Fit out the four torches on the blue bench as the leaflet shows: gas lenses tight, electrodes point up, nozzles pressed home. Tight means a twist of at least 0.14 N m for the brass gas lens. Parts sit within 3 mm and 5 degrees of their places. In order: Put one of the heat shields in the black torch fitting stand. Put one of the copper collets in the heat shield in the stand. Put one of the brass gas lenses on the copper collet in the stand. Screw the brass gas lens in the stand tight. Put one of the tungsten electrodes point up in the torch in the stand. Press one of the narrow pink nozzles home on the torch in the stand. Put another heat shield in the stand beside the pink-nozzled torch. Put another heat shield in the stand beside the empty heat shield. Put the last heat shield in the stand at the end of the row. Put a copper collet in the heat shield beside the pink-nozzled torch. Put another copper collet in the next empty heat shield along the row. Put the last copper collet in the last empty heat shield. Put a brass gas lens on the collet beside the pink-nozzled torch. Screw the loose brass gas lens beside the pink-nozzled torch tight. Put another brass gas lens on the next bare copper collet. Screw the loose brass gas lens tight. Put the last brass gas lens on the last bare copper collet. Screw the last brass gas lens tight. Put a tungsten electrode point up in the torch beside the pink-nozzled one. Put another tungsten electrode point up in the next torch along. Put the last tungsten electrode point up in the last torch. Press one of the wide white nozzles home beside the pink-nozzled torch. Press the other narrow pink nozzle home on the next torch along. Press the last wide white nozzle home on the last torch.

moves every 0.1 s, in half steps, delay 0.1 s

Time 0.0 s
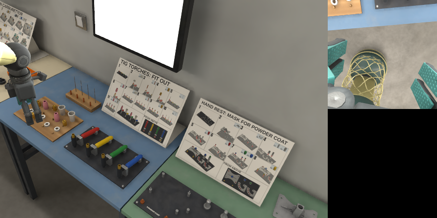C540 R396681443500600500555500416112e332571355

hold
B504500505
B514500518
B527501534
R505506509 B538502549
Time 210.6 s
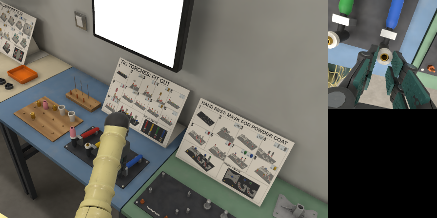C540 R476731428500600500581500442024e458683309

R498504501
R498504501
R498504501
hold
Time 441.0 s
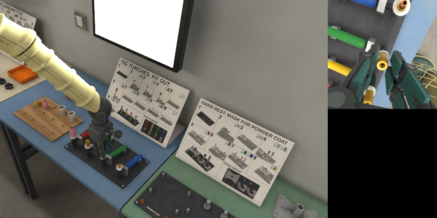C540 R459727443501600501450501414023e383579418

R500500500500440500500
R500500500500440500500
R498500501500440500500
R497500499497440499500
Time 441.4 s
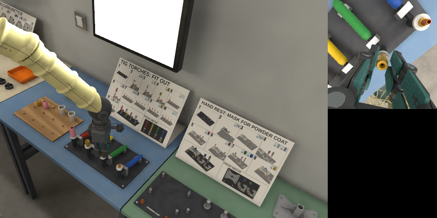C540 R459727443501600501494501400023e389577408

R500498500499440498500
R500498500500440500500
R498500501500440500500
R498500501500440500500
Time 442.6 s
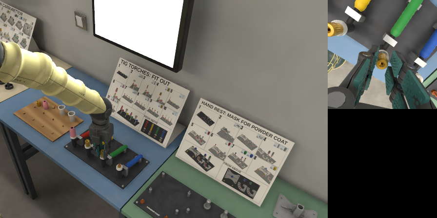C540 R459727443500600501597500477023e409581378

R498500501500450500500
R497500499500474500500
hold
hold
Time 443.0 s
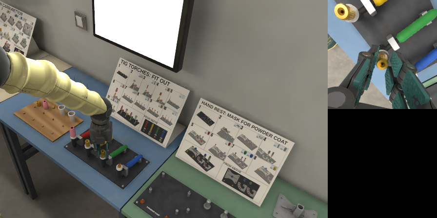C540 R459728443501600501600499506023e414584371

hold
hold
hold
hold
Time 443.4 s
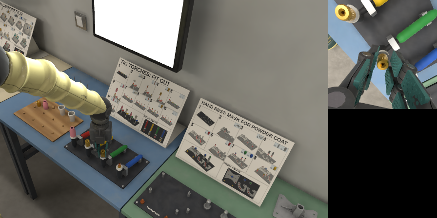C540 R459727443501600501600499506023e413584371

R498498501500500500477
hold
R500500500
hold
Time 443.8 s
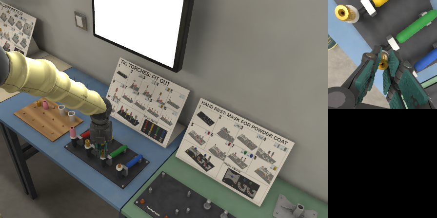C540 R459727443501600501600499506014e414584371

hold
hold
hold
R500500500
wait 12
R498500501500504500500
R498500501500516500500
R498500501500528500500
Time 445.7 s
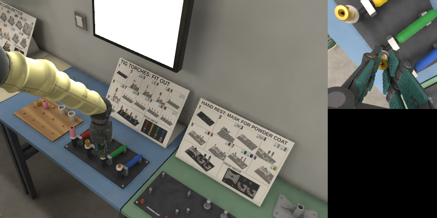C540 R459727443501600501600499505014e413584371

R498500501500530500500
R498500501500530500500
R500500500500530500500
R500500500500530500500
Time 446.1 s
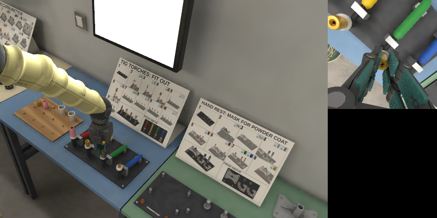C540 R459727443501600501598499483014e410582376

R500500500500530500500
R498498501500530500500
R498498501500530500500
R498498501501530502500
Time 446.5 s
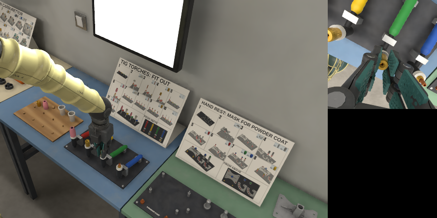C540 R459727443501600501592499461014e406580382

R498498501501530502500
R498498501500530500500
R498498501500530500500
R498498501500530500500
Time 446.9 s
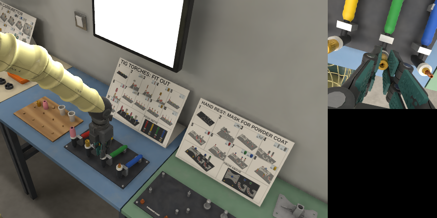C540 R459727443501600501580500441014e402579387

R498498501500530500500
R500498500500530500500
R498498501501530502500
R498498501501526502500
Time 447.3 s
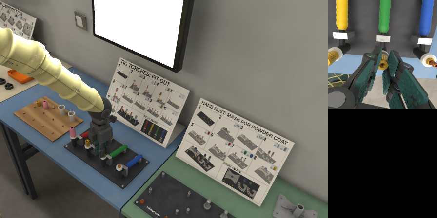C540 R459727443501600500565500424014e399578392

R498498501500514500500
hold
hold
R498498501500512500500
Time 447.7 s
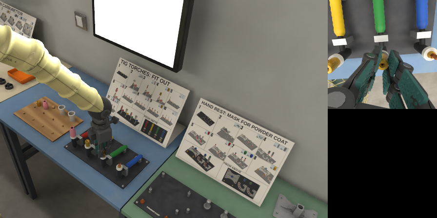C540 R459727443501600501555500416013e397578395

R498500501500540500500
R499500503500562500500
R499500503501570502500
R498500501503574501500
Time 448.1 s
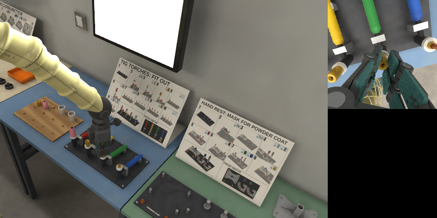C540 R459727443501600501531500405013e394577401

R500500500502574499500
R500500500500572500500
R498500501500572500500
R499500503500572500500
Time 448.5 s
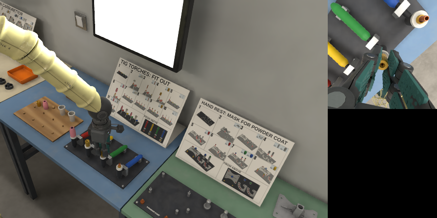C540 R459727443500600501475501403013e386578413

R498500501500572500500
R500500500500572500500
R500500500500574500500
R500500500500572500500
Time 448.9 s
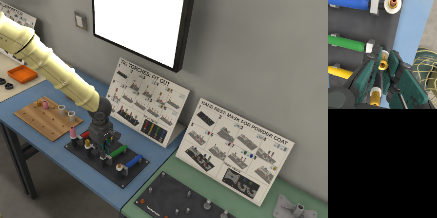C540 R459727443501600501428501431013e379581426

R499498503501572502500
R498498501501572502500
R498498501500560500500
R498498501500532500500
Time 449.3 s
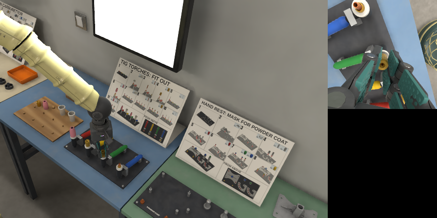C540 R459727443501600501402501480013e372586439

R498498501500508500500
hold
hold
R498500501500500500514
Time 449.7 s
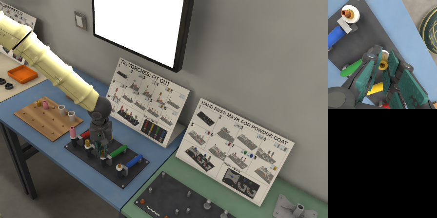C540 R459727443501600501400501494013e370588442

R498500501500500500509
hold
hold
hold
hold
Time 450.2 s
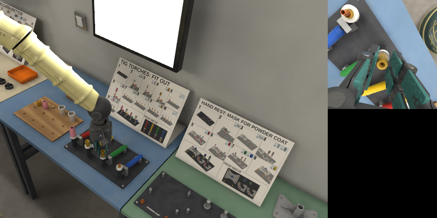C540 R459727443501600501400501494023e370588442

hold
R500498500
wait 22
Re509492484
Re524478452
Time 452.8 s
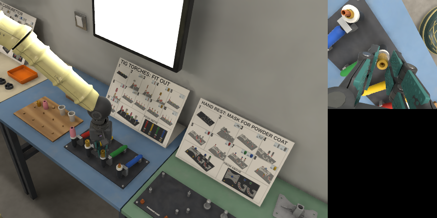C540 R459727443501600501400501494023e370588442

Re534470433
Re538470427
Re539474429
Re537480430
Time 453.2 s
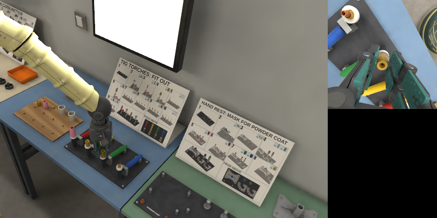C540 R459727443501600501400501494023e376582430

Re536484432
Re537486434
Re539488434
Re539492436
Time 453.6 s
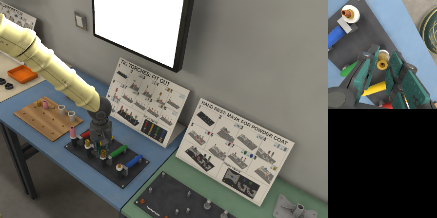C540 R459727443501600501400501494023e385578415

Re538496438
Re538498438
Re538502438
Re532502449
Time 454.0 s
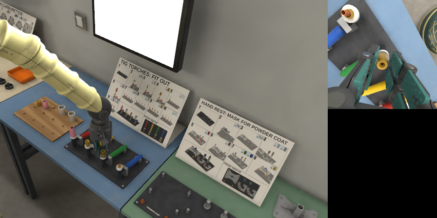C540 R459727443501600501400501494023e393577402

hold
hold
hold
R498500501500488500500
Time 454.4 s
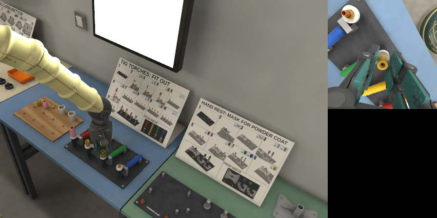C540 R459727443501600501400501494023e397577395

R500500500500464500500
R500500500500446500500
R500498500500440500500
R499500498499438498500
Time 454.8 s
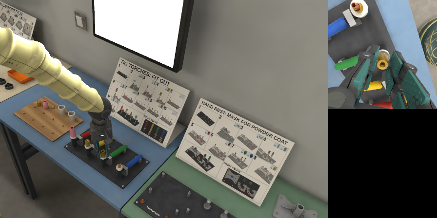C540 R459727443501600501404501471023e400578390

R500500500499440498500
R500498500500440500500
R498498501500440500500
R497500499500440500500
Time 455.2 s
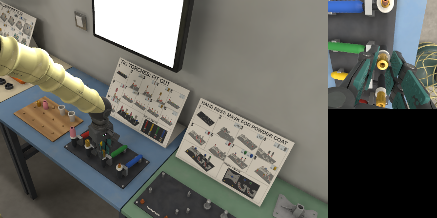C540 R459727443501600501428502431023e406580381

R498500501497440499500
R501500502499440498500
R500500500500440500500
R499500498500440500500
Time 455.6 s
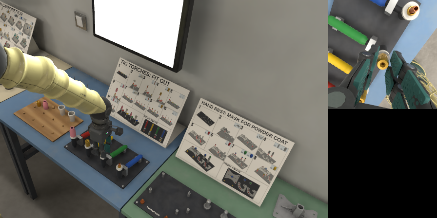C540 R459727443501600501466501406023e413583372

R500500500500440500500
R498500501499440498500
R498500501499440498500
R498498501498440501500
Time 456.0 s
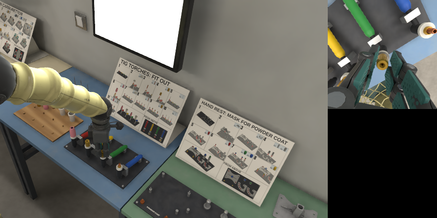C540 R459727443501600501512501401023e419588363

R501498502500440500500
R501500502500440500500
R498500501499440498500
R498500501499440498500
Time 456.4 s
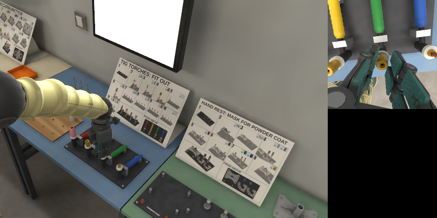C540 R459727443500600501556501417023e426594355

R498500501500440500500
R500500500500442500500
R499500498499442498500
R498500501499440498500
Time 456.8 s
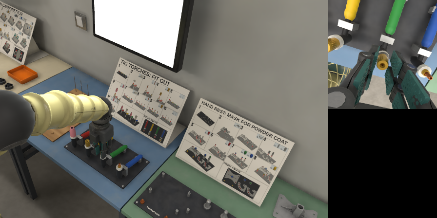C540 R459727443500600501587500451023e432601348

R498498501498438501500
R500500500498440501500
R501500502500452500500
R498500501500476500500
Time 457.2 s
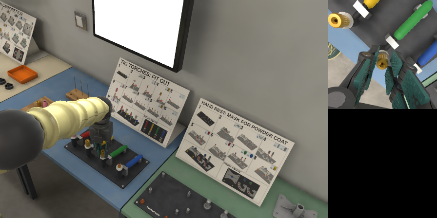C540 R459727443500600501600500495023e437607342

hold
hold
hold
hold
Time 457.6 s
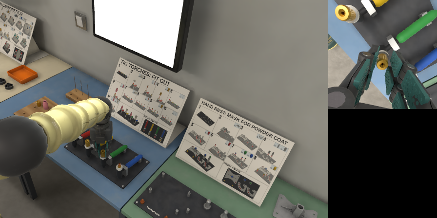C540 R459727443500600501600500506023e438609341

hold
hold
R498500501500500500477
hold
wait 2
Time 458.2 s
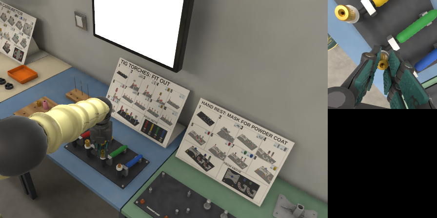C540 R459727443500600501600500506015e438609341

hold
hold
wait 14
R498498501500514500500
R498498501500542500500
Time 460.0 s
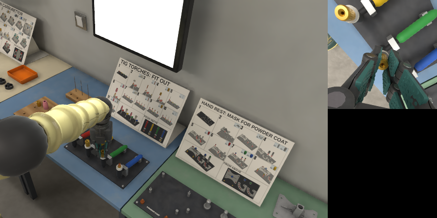C540 R459727443500600501600500504014e438609341

R498498501500562500500
R498498501500570500500
R498498501500568500500
R498498501500566500500
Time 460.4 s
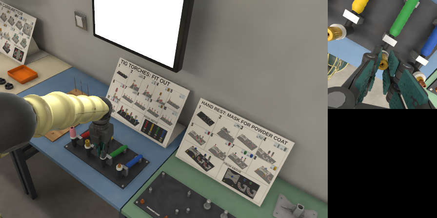C540 R459727443500600501591500459014e432601348

R498498501500564500500
R498498501500564500500
R498498501500564500500
R498498501500564500500
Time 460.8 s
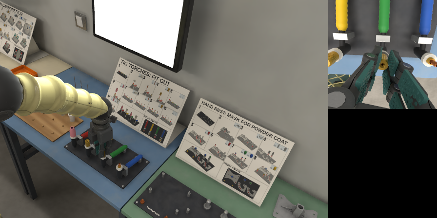C540 R459727443500600501561501420014e423592358

R498498501500562500500
R499498503500562500500
R499498503500566500500
R499498503500566500500
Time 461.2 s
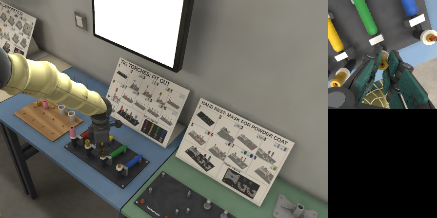C540 R459727443501600501515501401013e415585370

R498498501500566500500
R500498500501568502500
R498498501501570502500
R498498501500570500500
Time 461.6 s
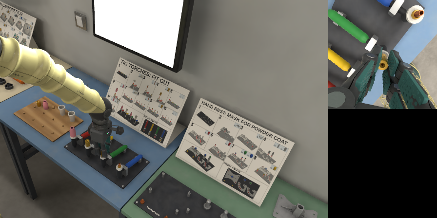C540 R459728443500600501464501407013e406580382

R499498503500570500500
R499498503500572500500
R498498501500572500500
R498498501500574500500
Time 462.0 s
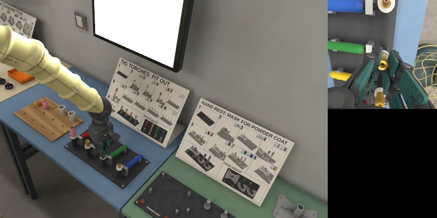C540 R459728443501600501420501440013e398578395

R498498501500572500500
R498498501500572500500
R498498501500552500500
R499498503500524500500
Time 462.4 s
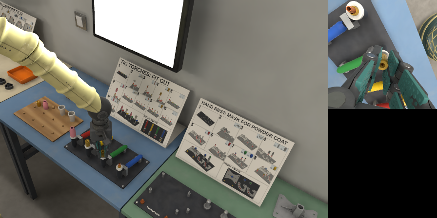C540 R459728443501600501401501489013e389577408

hold
hold
R498500501500500500514
R498500501500500500509
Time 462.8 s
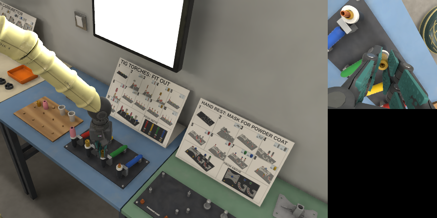C540 R459728443501600501400501496014e387578411

hold
hold
hold
R500498500
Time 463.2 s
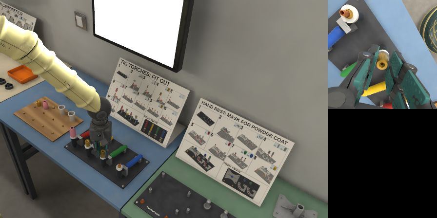C540 R459728443501600501400501496023e387578412

hold
hold
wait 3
R500500500500494500500
R500500500500472500500
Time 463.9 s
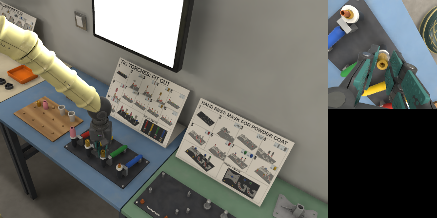C540 R459727443501600501400501495023e387578411

R500500500500450500500
R499500498500440500500
R500500500499438498500
R500498500499440498500
